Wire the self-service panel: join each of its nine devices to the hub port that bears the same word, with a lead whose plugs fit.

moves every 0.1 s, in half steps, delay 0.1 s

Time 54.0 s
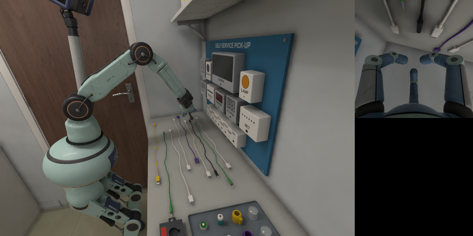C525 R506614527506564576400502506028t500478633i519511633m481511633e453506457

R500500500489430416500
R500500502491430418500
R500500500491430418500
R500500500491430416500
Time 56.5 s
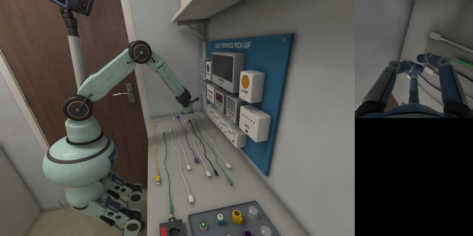C525 R505614527510567573491574434016t500514626i515509644m485509644e451504458

R514504504
R526510508
R540518512t500500498
R550524514500498500500
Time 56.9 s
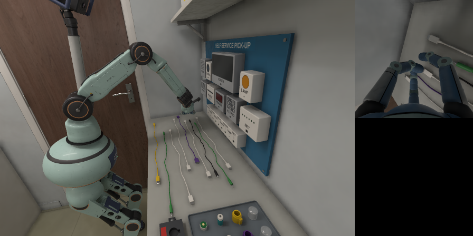C525 R510616529510567573491574434020t500514626i518510646m482510646e454508459

R550532514t500500498
R546536512502500498500t500500498
R534530508502500498500
R524522504
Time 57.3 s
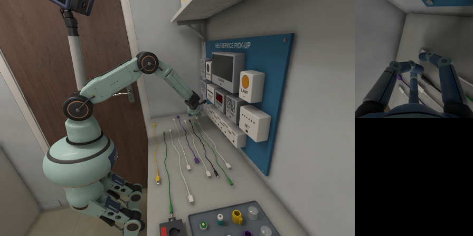C525 R520623531509567574492574434021t500514623i518510646m482510646e459520460

R512512500
hold
R500500500
Rt500500501
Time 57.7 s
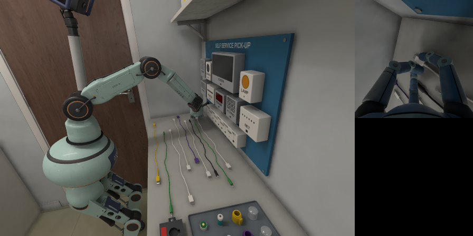C525 R522625532509567574492575434021t500514623i518510646m482510646e460522460

hold
R500504500t500500501
R500506502t500500501
R500508502t500500502
R498510502
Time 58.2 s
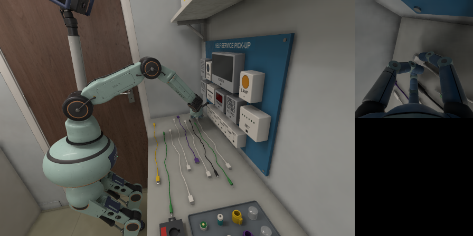C525 R523626532509567574492575434021t500514624i518510646m482510646e460523461

R498510500
R500508500t500500498
hold
Rt500500498
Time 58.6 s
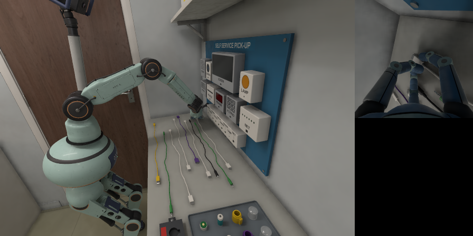C525 R522628532509567574492575434021t500514625i518510646m482510646e460524461

Rt500500498
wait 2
R500502502
Rt500500501
hold
Rt500500501
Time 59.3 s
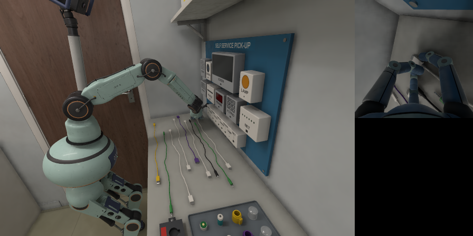C525 R522628532509567574492575434021t500514625i518510646m482510646e460525461

Rt500500501
Rt500500502
hold
R500502498t500500502
hold
R500502500t500500498
Rt500500498
Rt500500498i500501501m500501501
hold
Rt500500499i493498501m507497501
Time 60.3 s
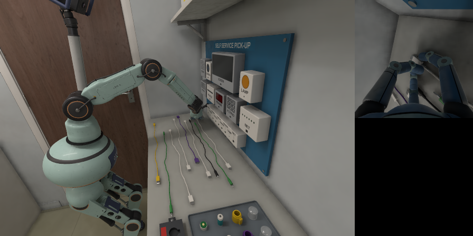C525 R522628532510567574492575434021t500514623i518510647m482510647e460525461

Rm507498501
Ri493498501m507498501
Ri493498500m508498500
Rt500500501i491498499m510498498
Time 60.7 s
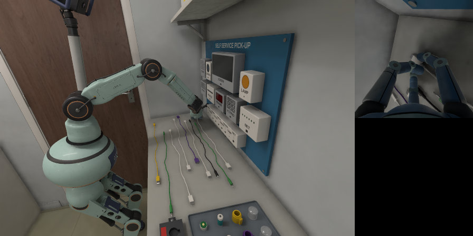C525 R522628532509567574492575434015t500514623i514507649m486507649e460525461

Ri487497496m514497495
Rt500500501i485497493m514498493
Rt500500502i486499494m514500494
hold
hold
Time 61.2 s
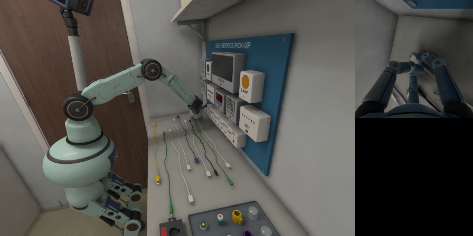C525 R522628532509567574492575434013t500514625i513506649m486506649e460525461

R500496500
R500492500
R498486500
R494482500
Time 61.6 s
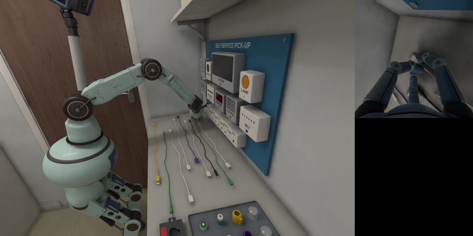C525 R522627532510567574492575434014t500514626i513507649m486507649e460523461

R488480496
R480478494
R472478490
R464478486
